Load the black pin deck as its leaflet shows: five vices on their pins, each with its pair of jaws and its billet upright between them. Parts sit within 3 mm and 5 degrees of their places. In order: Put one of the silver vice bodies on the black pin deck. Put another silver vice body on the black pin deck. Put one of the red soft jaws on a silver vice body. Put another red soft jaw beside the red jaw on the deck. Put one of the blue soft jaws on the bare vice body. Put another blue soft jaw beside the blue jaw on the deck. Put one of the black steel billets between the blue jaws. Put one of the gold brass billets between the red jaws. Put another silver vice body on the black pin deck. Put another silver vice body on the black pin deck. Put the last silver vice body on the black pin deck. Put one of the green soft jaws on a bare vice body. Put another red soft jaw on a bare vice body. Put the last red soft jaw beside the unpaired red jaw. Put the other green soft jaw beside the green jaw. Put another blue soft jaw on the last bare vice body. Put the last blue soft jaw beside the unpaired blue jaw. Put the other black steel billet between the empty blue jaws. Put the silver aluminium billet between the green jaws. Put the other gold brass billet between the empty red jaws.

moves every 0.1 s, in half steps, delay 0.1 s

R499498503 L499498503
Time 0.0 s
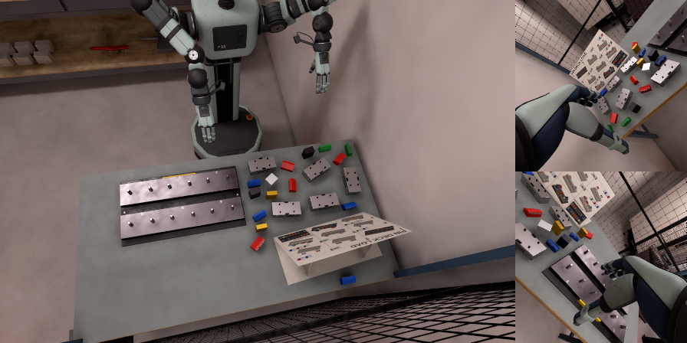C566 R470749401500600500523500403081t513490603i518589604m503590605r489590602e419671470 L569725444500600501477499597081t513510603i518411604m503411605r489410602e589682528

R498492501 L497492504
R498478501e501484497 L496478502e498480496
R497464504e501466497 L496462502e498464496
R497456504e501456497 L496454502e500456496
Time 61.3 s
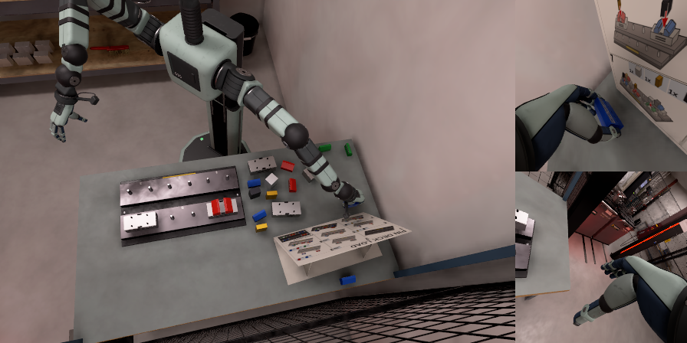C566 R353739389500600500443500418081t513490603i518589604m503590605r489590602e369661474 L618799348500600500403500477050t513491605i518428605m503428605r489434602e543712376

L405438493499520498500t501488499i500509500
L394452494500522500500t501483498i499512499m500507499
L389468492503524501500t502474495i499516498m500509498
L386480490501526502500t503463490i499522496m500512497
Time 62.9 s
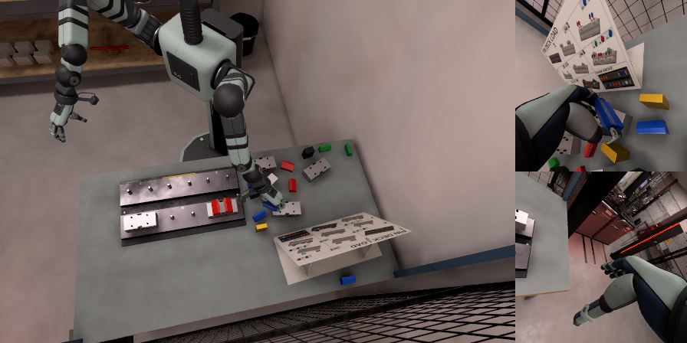C566 R353739389500600500443500418081t513490603i518589604m503590605r489590602e369661474 L528781338500600500411501545051t513492604i518429605m503428605r489436602e488671379

L386492492501524502500t503465491i499521496m500512497
L386492490499526503500m501512498
L385490488500526500500t502467492i500521497
L387490489500526500500t502469493i500520497m501511498
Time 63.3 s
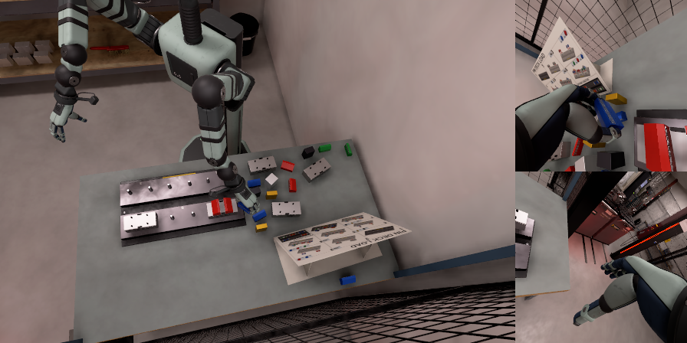C566 R353739389500600500443500418081t513490603i518589604m503590605r489590602e369661474 L503780335500600500421500562050t513491604i517429605m503429605r489436602e474670384

L386490490500526500500t501472494i500517498m500510498
L385490488498526501500t501476496i499515499m500509499
L387492489500526500500t501478497i499513499e461510520
L389492488500526500500t501480497i499512499m500508499e467510514
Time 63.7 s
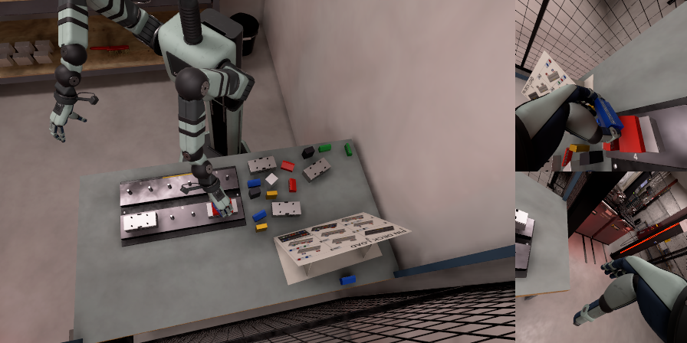C566 R353739389500600500443500418081t513490603i518589604m503590605r489590602e369661474 L479778332500600500434501575050t512491605i518429605m503428605r489436602e463671390

L387490489501526502500t501481498i500513499
L387490489499526503500t501477496i500515498m500509498
L387492489498526501500t502471494i500518497m500511498
L386492490500526500500t503466492i499521497m500512498
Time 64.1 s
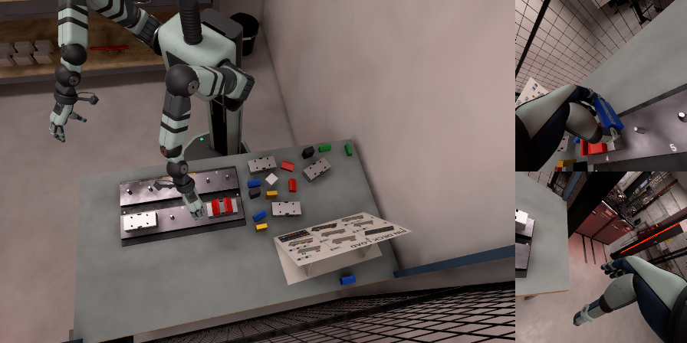C566 R353739389500600500443500418081t513490603i518589604m503590605r489590602e369660474 L455777330500600500450500586051t512492605i518429605m503428605r489436602e456673393

L386492490500526500500e476528496
L387492489498526501500i499520497e480532487
L394504488498524501500t503468492e478542482
L398516488500524500500t502470493i500519497m501511498e471554481
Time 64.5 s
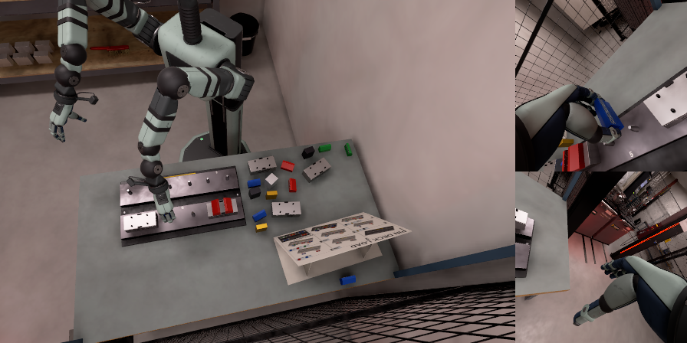C566 R352739390500600500443500418081t513490603i518589604m503590605r489590602e369661474 L430776327500600500467501594050t513491605i518429605m503429605r489436602e450678394

L424534491500518500500t502472494i500518498
L448544494499512503500t502474495i500516498m500510498
L476540496499506503500t501476496i499515499e489546478
L494526501t501477496m500509498e498532479
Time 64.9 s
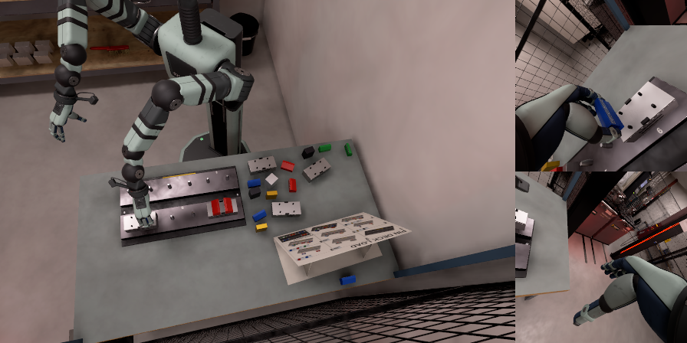C566 R352739389500600500443500418081t513490603i518589604m503590605r489590602e369661474 L413783325500600500480500598050t513492604i518429605m504428605r489436602e444689391

L504512503t501478497i499514499
Lt501477496i500515498
Lt502474496i500517498
Lt502472494i499518497m500510498
